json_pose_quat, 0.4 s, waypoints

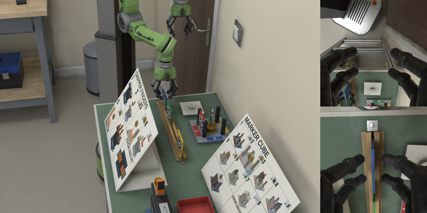R 251 -341 883, 1 0 -100, 87 50 1, 26, tips 19 -21 146, 18 21 147, -18 21 147, -18 -21 147. L 227 -36 1041, 0 0 -100, 88 47 0, 49, tips 18 33 146, 18 -33 146, -18 -33 146, -18 33 146. Base. Camera 697 -1882 2025, -23 76 -60, 95 30 2
{"right": {"position": [0.251, -0.341, 0.883], "rotation": [0.002, 0.502, 0.865, 0.002], "gripper": 0.026, "thumb": [0.019, -0.021, 0.146], "index": [0.018, 0.021, 0.147], "middle": [-0.018, 0.021, 0.147], "ring": [-0.018, -0.021, 0.147]}, "left": {"position": [0.227, -0.036, 1.041], "rotation": [0.000, 0.515, 0.857, 0.000], "gripper": 0.049, "thumb": [0.018, 0.033, 0.146], "index": [0.018, -0.033, 0.146], "middle": [-0.018, -0.033, 0.146], "ring": [-0.018, 0.033, 0.146]}, "base": [0.000, 0.000, 0.000]}

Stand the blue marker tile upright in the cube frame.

{"right": {"position": [0.251, -0.341, 0.882], "gripper": 0.017, "thumb": [0.019, -0.017, 0.146], "index": [0.018, 0.016, 0.147], "middle": [-0.018, 0.016, 0.147], "ring": [-0.018, -0.016, 0.147]}}
